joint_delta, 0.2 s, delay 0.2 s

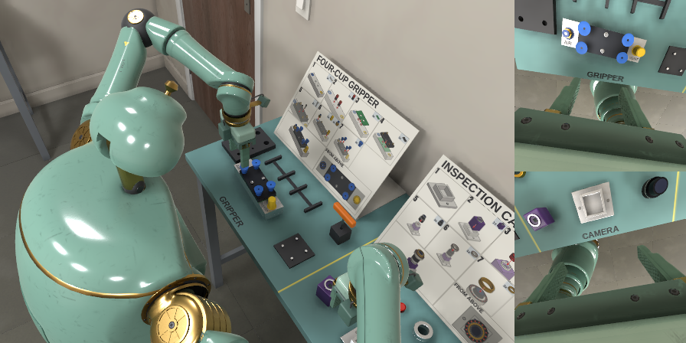R joints 132 78 -105 130 145 -120 93, 375 -333 996, -1 0 -100, 0 -100 0, 110. L joints 139 47 -119 126 -97 90 -140, 411 195 982, 1 0 -100, -7 -100 0, 60. Torso joints 246. Base. Camera 30 -563 1828, 34 59 -73, 87 -50 0

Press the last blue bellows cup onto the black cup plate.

L501500499500502503497500 B500500500
